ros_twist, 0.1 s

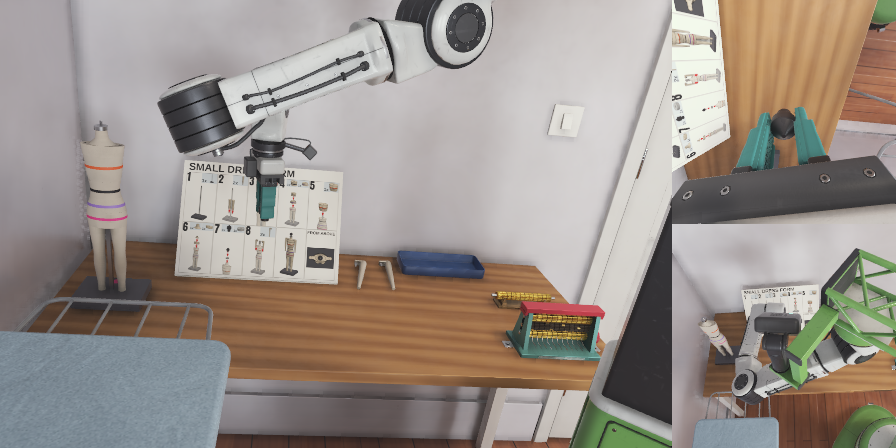R 676 -33 264, 0 0 -100, -82 58 0, 26. Base. Camera -2 776 683, 48 -79 -38, -82 -56 10

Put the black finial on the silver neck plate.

twist: {linear: {x: 0.183, y: 0.127, z: 0.151}, angular: {x: -0.01, y: 0.01, z: 0.75}}
gripper: {position: 0.000}
cmd_vel: {linear: {x: 0.000, y: 0.000}, angular: {z: 0.00}}
